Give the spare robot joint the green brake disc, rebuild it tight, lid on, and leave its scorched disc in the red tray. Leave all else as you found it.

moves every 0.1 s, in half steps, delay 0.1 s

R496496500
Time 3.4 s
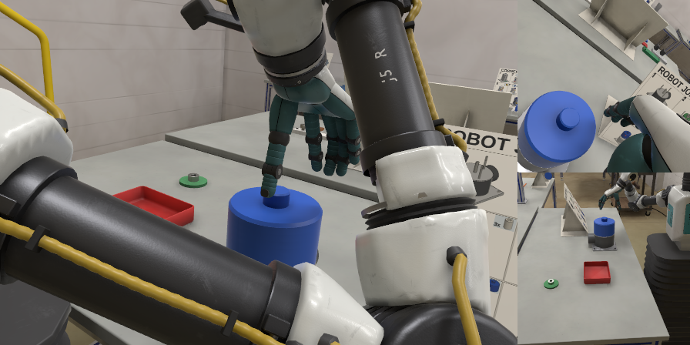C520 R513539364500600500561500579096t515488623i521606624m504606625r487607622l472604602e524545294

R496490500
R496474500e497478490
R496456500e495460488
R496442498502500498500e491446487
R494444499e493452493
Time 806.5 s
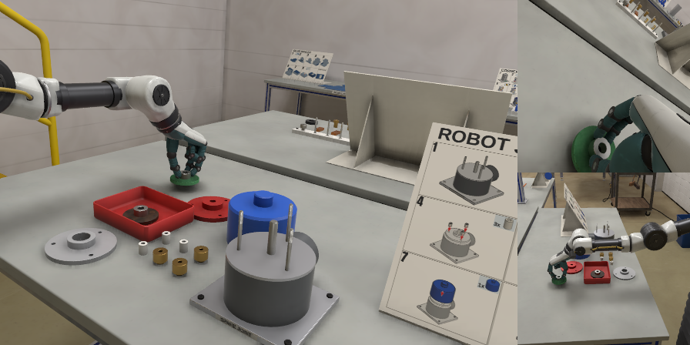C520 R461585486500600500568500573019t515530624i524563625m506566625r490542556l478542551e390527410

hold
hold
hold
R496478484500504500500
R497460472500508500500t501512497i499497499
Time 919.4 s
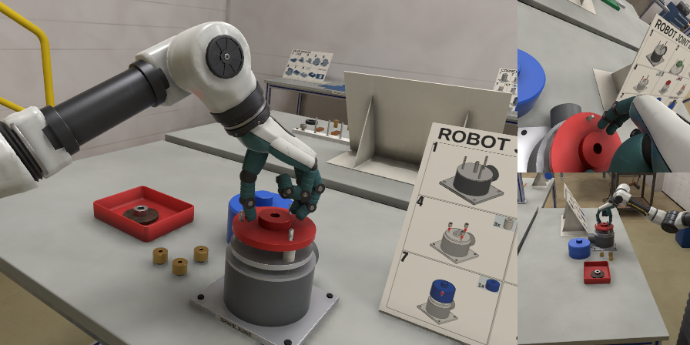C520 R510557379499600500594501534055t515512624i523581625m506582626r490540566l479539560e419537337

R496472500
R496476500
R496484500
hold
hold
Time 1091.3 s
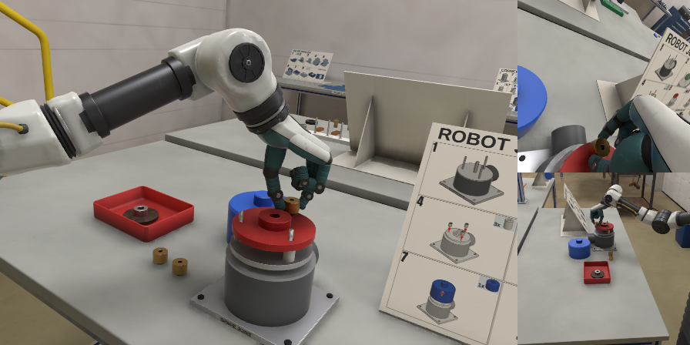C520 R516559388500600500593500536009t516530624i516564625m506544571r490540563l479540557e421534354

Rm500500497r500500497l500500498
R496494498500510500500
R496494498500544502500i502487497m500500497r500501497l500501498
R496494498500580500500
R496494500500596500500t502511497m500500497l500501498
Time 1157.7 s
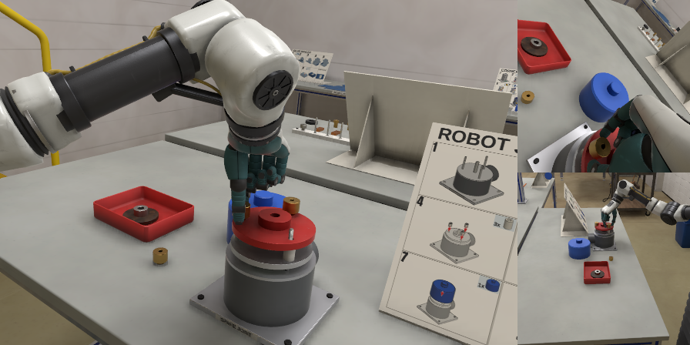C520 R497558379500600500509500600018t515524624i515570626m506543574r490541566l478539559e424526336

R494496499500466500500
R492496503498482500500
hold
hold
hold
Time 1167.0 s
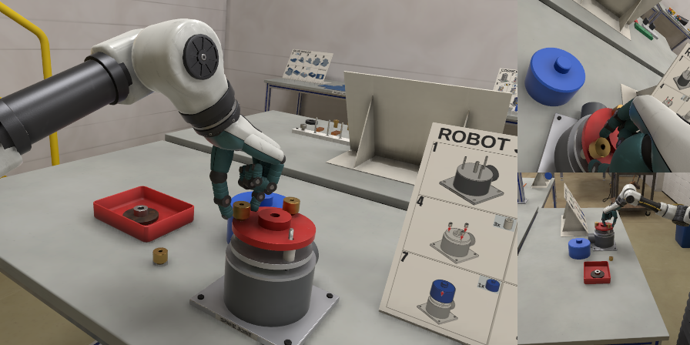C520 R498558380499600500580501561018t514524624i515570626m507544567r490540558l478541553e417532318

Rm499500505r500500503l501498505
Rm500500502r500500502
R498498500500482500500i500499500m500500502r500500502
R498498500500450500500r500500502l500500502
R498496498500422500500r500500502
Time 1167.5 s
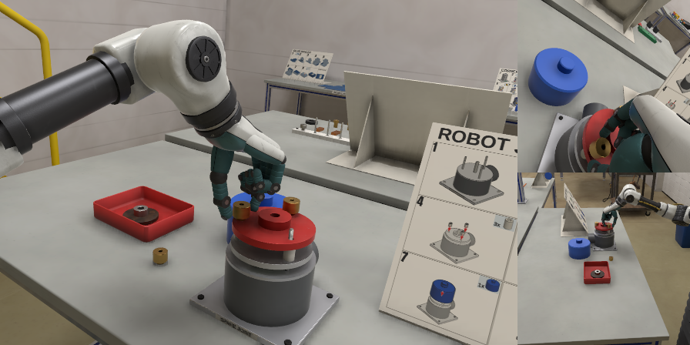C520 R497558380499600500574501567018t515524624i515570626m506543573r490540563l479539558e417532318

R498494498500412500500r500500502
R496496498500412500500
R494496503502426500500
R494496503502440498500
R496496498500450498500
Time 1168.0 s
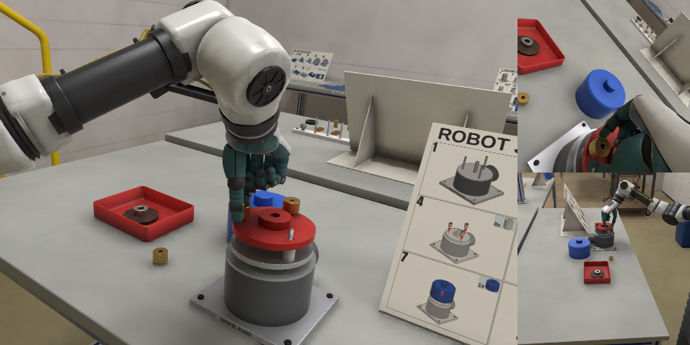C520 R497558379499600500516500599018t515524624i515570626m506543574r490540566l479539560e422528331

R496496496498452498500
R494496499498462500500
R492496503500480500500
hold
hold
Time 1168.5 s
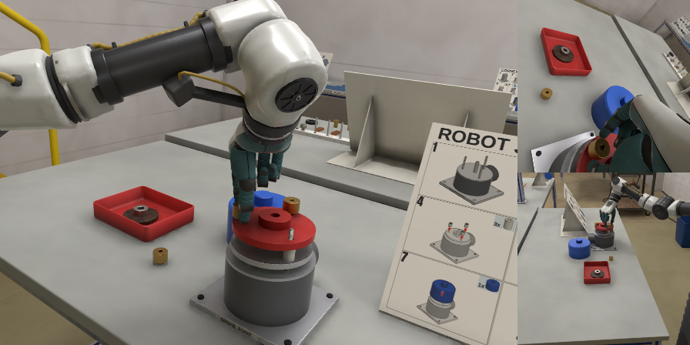C520 R497558380500600500486500599018t515524624i515570626m506543574r490540566l479539560e427518348

hold
hold
hold
Rt501504500i500495500
hold
Rt500504500i499494500
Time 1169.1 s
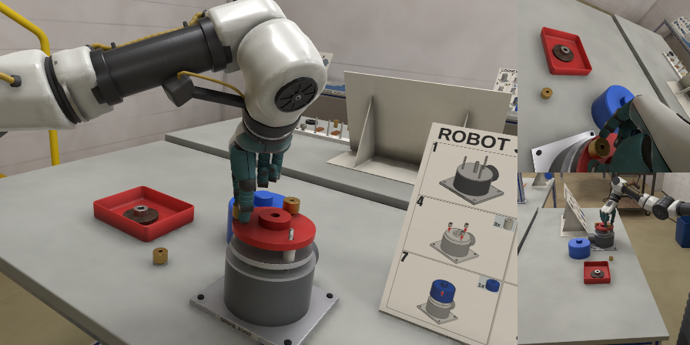C520 R497558379500600500486500599015t515526624i515568626m506543574r490540566l479539560e426518348

Rt500504500i500496500
Rt500501500i500497499
Rt500506498i501492497m500501499r500500499l500500498
Rt501511497i502487496m500500497r500500497l501500497
Rt501512497i502486496
Rt501512497i502486496m500500497r500500497l501501497
Rm500500497r500500497
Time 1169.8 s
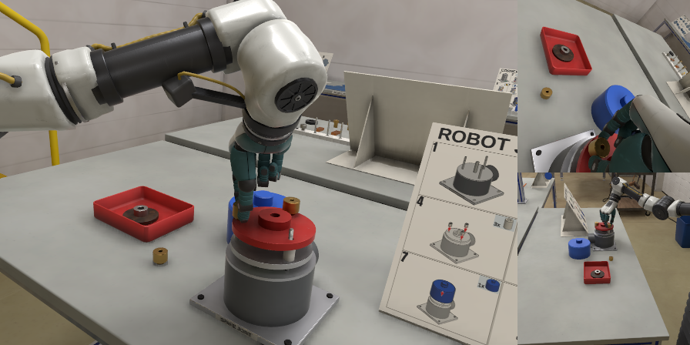C520 R497558379500600500486500599010t515529624i515564625m506543571r490540563l479539557e426518348

Rt501512497m500500497l500500498
Rm500500497r500500497l500500498
R494494497500508500500
R494494497500526500500m500500497r500501497l500501498
R494494497500540500500
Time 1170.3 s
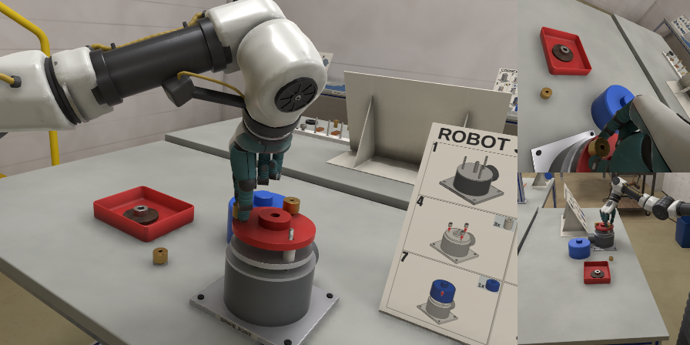C520 R497558379500600500488500599010t515529624i515564625m507544567r490540559l479540554e426519347

R494494497500546498500m500500497l500501498
R494496497500550500500
R496496496500564500500m500501498r499501499l500501499
R496496498500578500500
R496494498500588498500
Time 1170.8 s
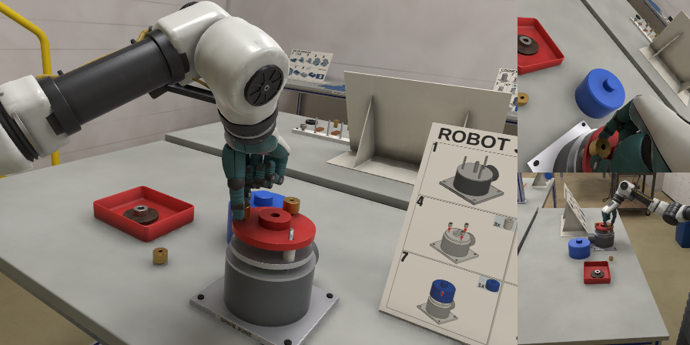C520 R497558379499600499528501596009t514531624i515564625m507544564r490541557l479541552e421529328

R496494498502590500500r500502499
R496494500502576500500
R496494500502544498500
R496494500500516498500
hold
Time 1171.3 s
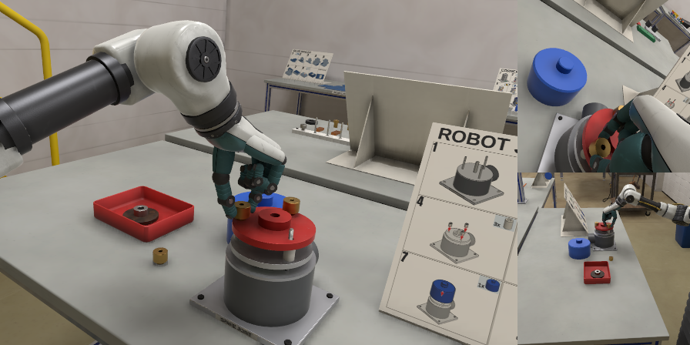C520 R498558380499600500579500561009t514531624i515564625m507545563r490543556l478542551e417532317

hold
R496494498t503508498i502489497
Rt501503499i501496499
Rt500499500i500501500
Rt500497500i500503500
Rt500495500i500504500
Rt500496500
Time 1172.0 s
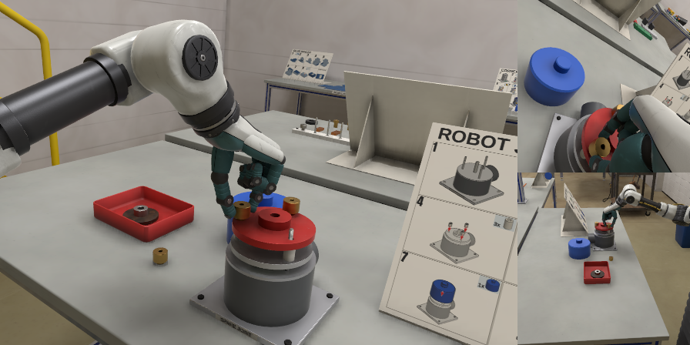C520 R498558380500600500580500560012t515529624i515566626m507545563r490543556l478542551e417532317

Rm500500501
Rt500498500m500499505r500500503l500498504
Ri500501500m500498507r500499504l500499503
Rm500499507r500498507l501498504
R498496500500496500500m500500506r500499504l501499504
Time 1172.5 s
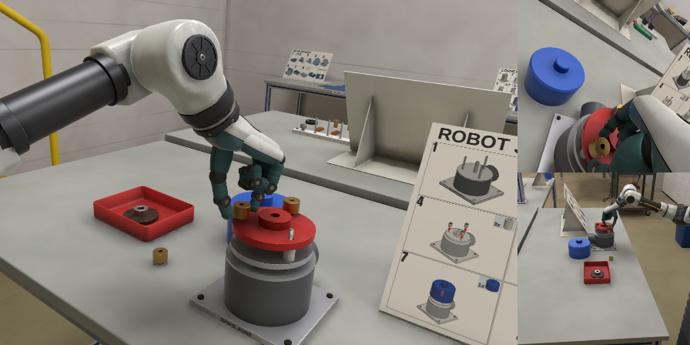C520 R498558380500600500580500560017t514525624i515569625m507543567r490543559l478540554e417532317

R496496500500468500500m500501504r500500503l501499504
R496498498500436500500t501499501m500500502r500500502l500500503
R498496496500416500500m500500502r500500502l500500502
R500496498500412500500
R498496502500418500500r500499501
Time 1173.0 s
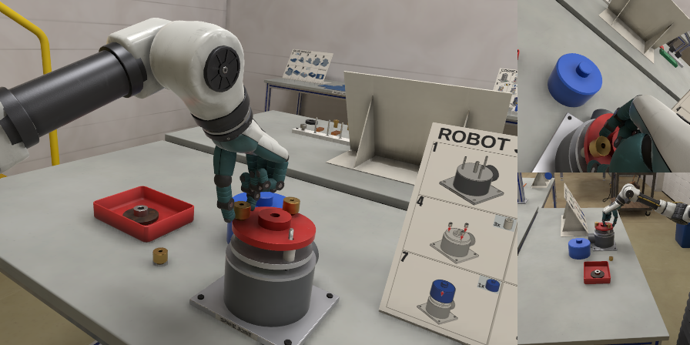C520 R497558379499600499554501584018t515523624i515570626m507543573r490541564l479539559e419530320

R496496504500434500500r500499501
R496496502500448500500
R496496498500456498500
R496496496500458498500
R494496499500464498500
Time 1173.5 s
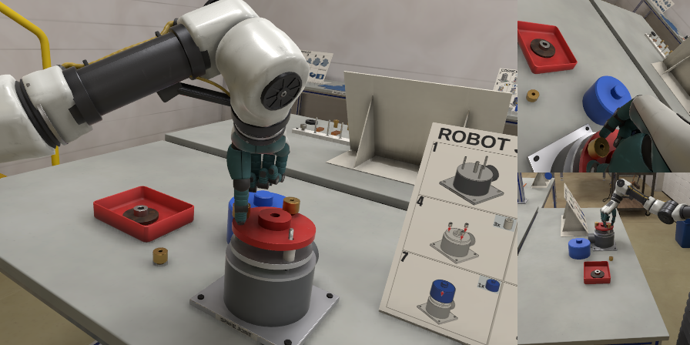C520 R498558379499600500502500600019t515523625i515570626m507543574r490540566l479539559e425524340

R492496503498480500500
R492496501
hold
hold
hold
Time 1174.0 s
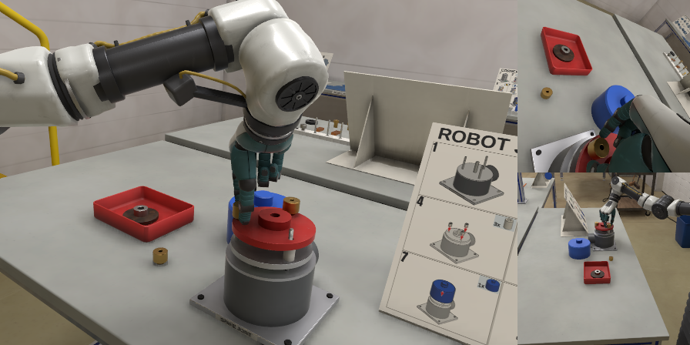C520 R497558379500600499486501599019t515523625i515570626m507543574r490540566l479539559e427517349

hold
Rt500506500i500495500
hold
Rt500506500i500495500
Rt500503499i500497499
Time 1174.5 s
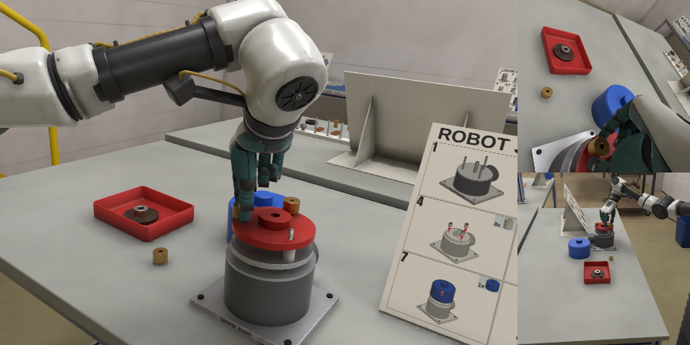C520 R497558379500600499486501599012t515528625i515566626m507543574r490540566l479539559e427517349

Rt501508498i501492498m500500498r500500499l500500499
Rt501512496i502488496m500500497r500500497l501500497
Rt501512497i502488497m500500497
Rt501512497i502488497m500500497r500500497
Rt501512497i501488497m500500497r500500497l501500497
Rt501513496m500500497
R494494499500508500500i501487496m500500497r500500497
R496496496500524500500m500500497r500501497l500500498
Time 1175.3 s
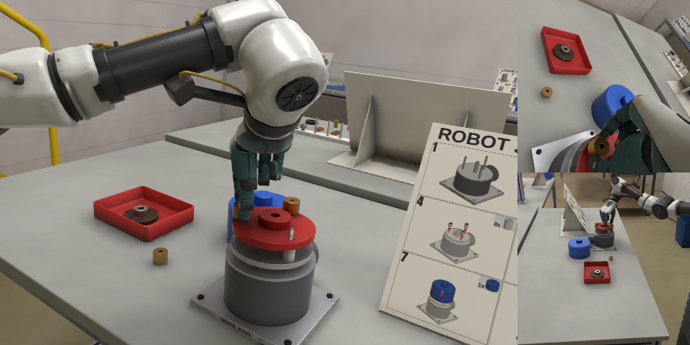C520 R498558379500600499486501599009t515530624i515565625m507543569r490540561l480539555e427517349

R494496497500536498500t501511497i501489497m500500497
R494494497500542498500t501506499i501494499m500500497r500501498l500501498
R494494499502544500500t501508498i501492498
R496496498502558500500t503509498i502490497m500501498r499501498l500501499
R496496498500576500500t503511497i502488497l500501499
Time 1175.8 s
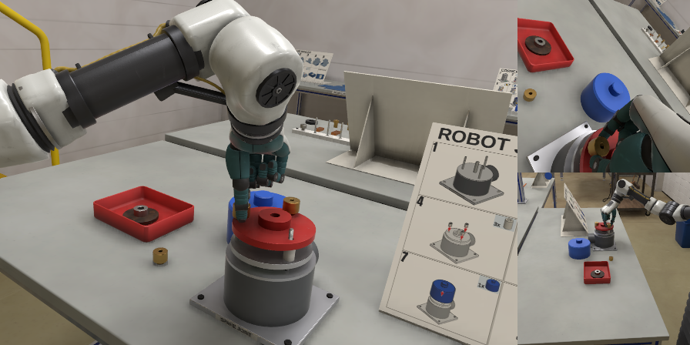C520 R498558379500600499514501599009t514530624i515565625m507543565r490541557l479540552e423527335

R496494500500586500500t503513496i502487496
R494494501502588500500m500501499r500501499l500501499
R494494501502582498500t503514496i502486496
R496494500502552498500l500501500
R496494502500522500500
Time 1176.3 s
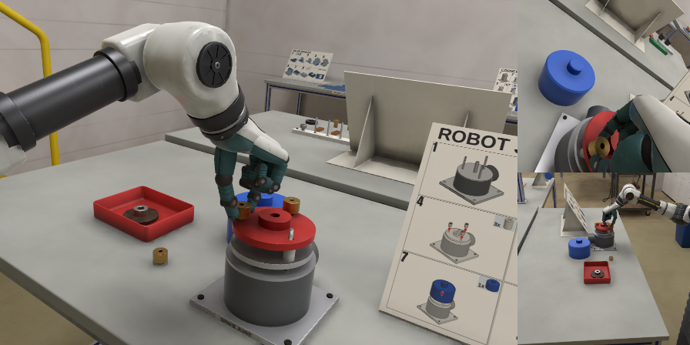C520 R498558379499600500573501568009t514531624i515564625m507545563r490542556l478541551e417531318

R498494500
Rt504509498i501490497
Rt504510498i501490497
Rt501505499i500495499
R496496500t499500500i501500500
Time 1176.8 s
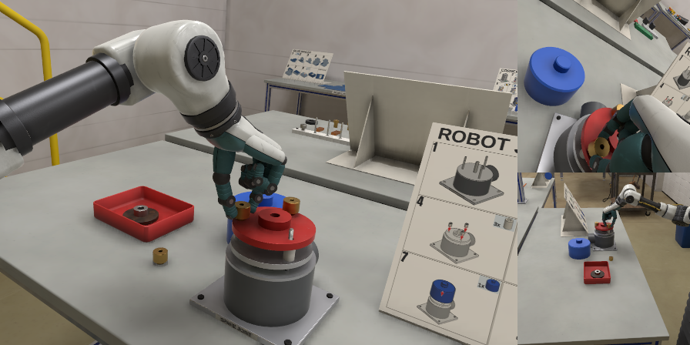C520 R498558379499600500580501561009t514530624i515564625m507545563r490543556l478542551e417532318

Rt499498500i500503500
Rt500496500i501504500
Ri500504500
Rt500497500m500500501r500500501l500500501
Rt501498500m500499505r500500503l501498503
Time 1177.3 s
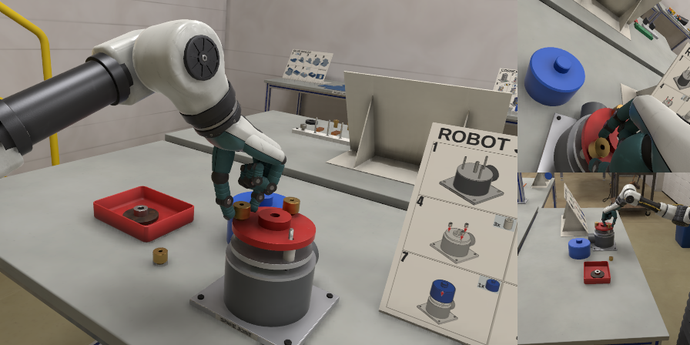C520 R498558380499600500580501561016t514526624i516569626m507545563r490543556l478542551e417532318

Rt501498500i499501500m499499506r500499504l501497504
Rm499500506r500498507l500499503
Rm500500506r500499504l500499502
Rm500500502r500501503l500500502
Rm500500502r500500502
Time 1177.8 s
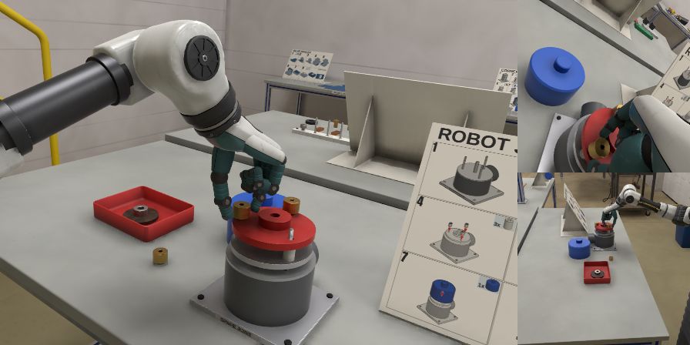C520 R498558380499600500580501561018t514524624i515570626m506544571r490541563l478539555e417532318

R496496500500478500500m500500502r500500502l500500502
R496496500500446500500
R498494498500422500500m500500502r500500502l500500502
R500494498500412500500r500499501
R498496500502412500500r500499501l501500502
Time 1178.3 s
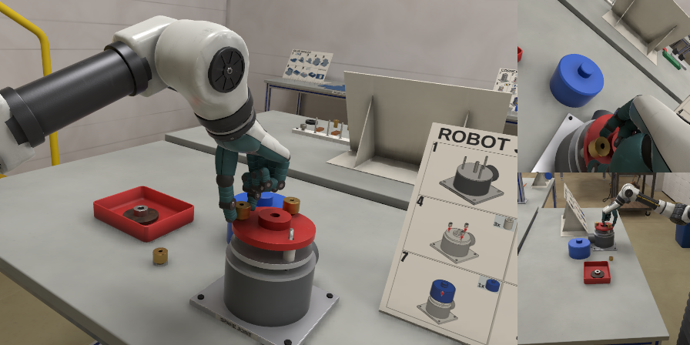C520 R498558379499600499552501586018t514524624i515570626m506544573r490541565l478539558e419530320

R496496502502426500500
R494496503500442498500
R494496501500454498500
R494496499500456498500
R494494499500462500500
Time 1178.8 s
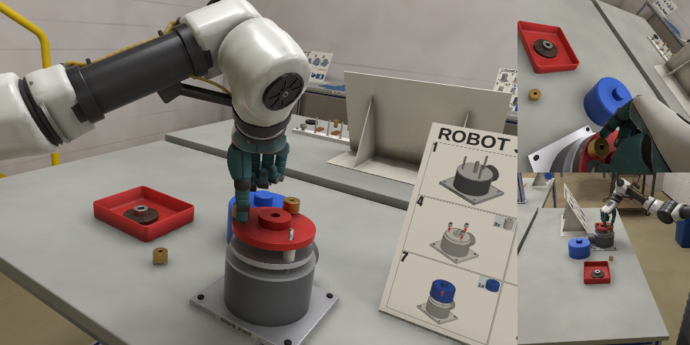C520 R497558379500600500499500600018t514524624i515570626m506544574r490540566l479539560e424525339

R492494501498478500500
hold
hold
hold
hold
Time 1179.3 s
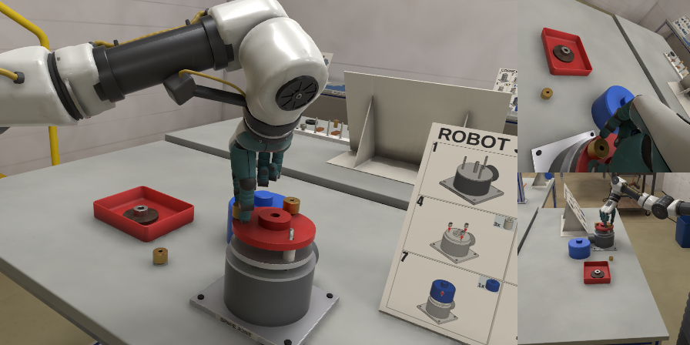C520 R497558379499600499485501599018t514524624i515570626m506544574r490540566l479539560e427517349

Rt501505500i500494500
hold
Rt500505500i500494500
Ri500497499
Rt501507498i501492498m500500499r500500498l500500499
Rt501512496i502487496m500500497r500500497l500500497
Rt501514496i502486496
Rt501514496i502486496m500500497r500500497l501500497
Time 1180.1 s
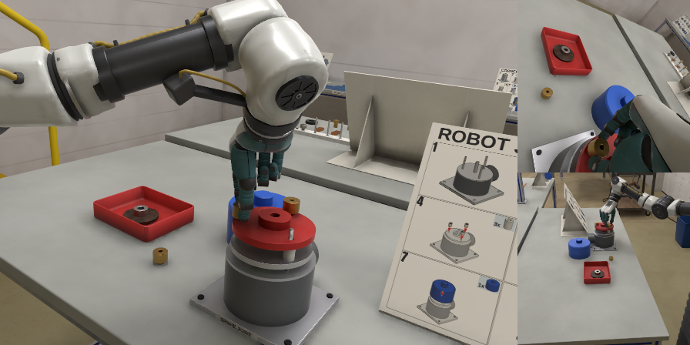C520 R497558379500600499486501599010t515529624i515564625m506544572r490540564l479539558e427517349

Rm500500497r500500497l501501498
Rm500500497l501501498
R494496499500502500500m500500497r500500497l500500498
R494496499500516498500t501509498i501491498m500500497l500500498
R494496499500532498500t501505499i501494499m500500497r500501497l500500498
R492496497500540500500t501506499m500500497l500501498
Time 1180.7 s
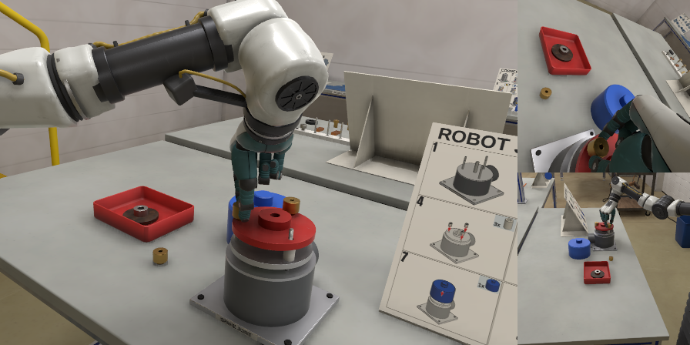C520 R498558380500600499489501599010t515529624i515563625m507544567r490540559l479540554e426519347

R494496499502544500500t502507498i501493498
R496496498500550500500t502509498i501490497m500501498r499501499l500501499
R496498498500566500500t502510498i502489497
R496496498500580500500t502512497i502487496r500501499l500501499
R494496499502588500500t502513497i502486496r500501499
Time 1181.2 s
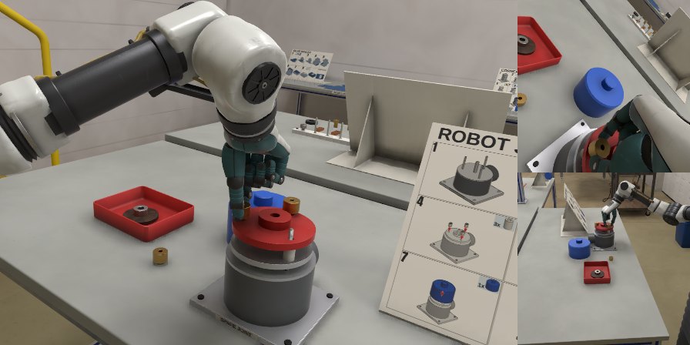C520 R497558380499600499531502595010t515530624i515564625m507545563r490541557l478541552e421529328

R496496500502590498500
R496496500502568498500r500501499
R496496500500536498500t504511497i502486496
R498496500500512500500t504509497i502488496
Rt504507498i501490497
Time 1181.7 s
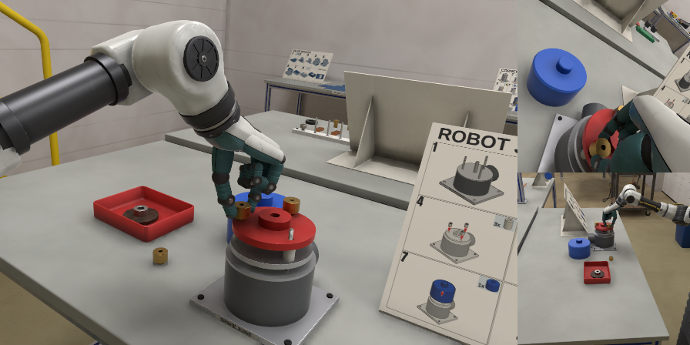C520 R497558380500600500579500561009t513531624i515564626m507545563r490543556l478542551e417532317

Rt504506498i501492497
Rt503505499i501494499
Rt500502500i500498500
Rt499499500i500501500
Rt499497500i500503500
Rt499495500i500505500m500500501r500500501
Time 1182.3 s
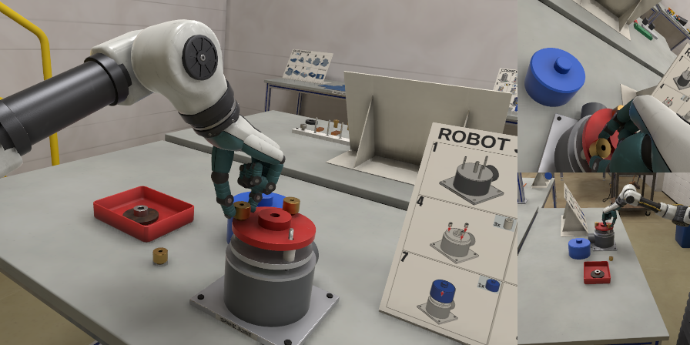C520 R497558380500600500580500560011t514529624i515566626m507545563r490543556l478542551e417532318

Rt500495500m500501503r500497503l500500503
Rt501496500m500500506r500498506l501498505
Rm500500506r500499504l500499503
Rr500500503l501498505
Rr500500502l500499504
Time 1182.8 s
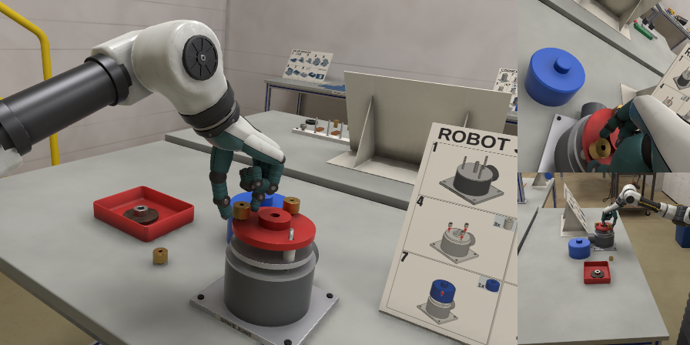C520 R498558380500600500580500560019t514524624i515570626m507545569r490541561l478541555e417532318

R496496498500492500500m499500502l501498503
R496498498500462500500r500500502l500500502
R498496498500430500500m500500502r500500502l500500501
R500494498500414500500r500500502
R498494500500410500500m500500502r500500502
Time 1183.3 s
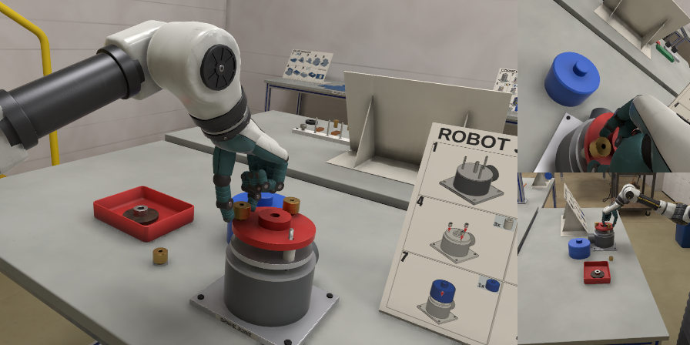C520 R497558379499600499557501582019t514523624i515570626m506545572r490540564l479539559e418530319

R496496500500420500500
R496496502500436500500m500499501
R496496500500450498500m500499501
R496494500500456498500
R496494496500460498500
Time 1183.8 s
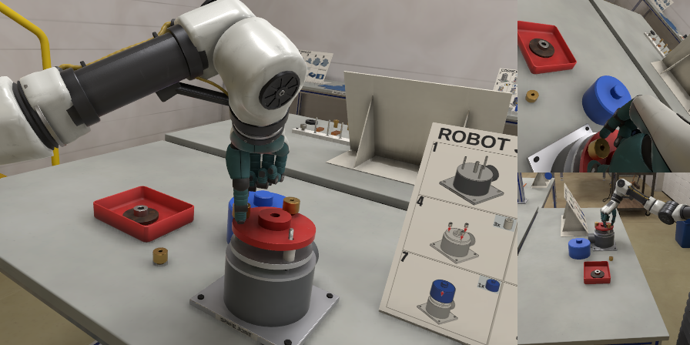C520 R497558379500600500503500600019t514523624i515570626m506544574r490540566l479539559e424526338

R494494501500470500500
R494496501498484500500
hold
hold
hold
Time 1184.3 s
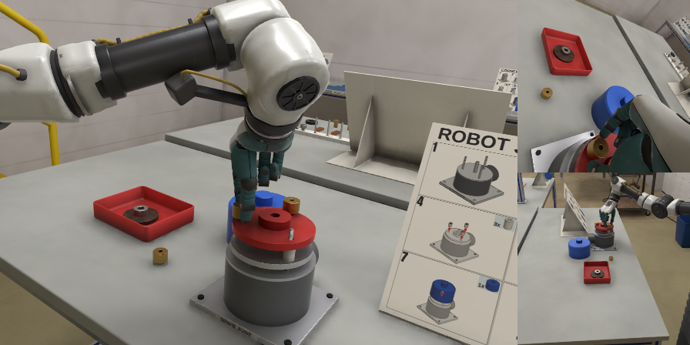C520 R498558380500600499485501599019t514523624i515570626m506544574r490540566l479539559e427516350

hold
R492496499t501502500i500496499
Rt501504500i500493499
Ri500494500
Rt500503500
Rt500503500i500501500
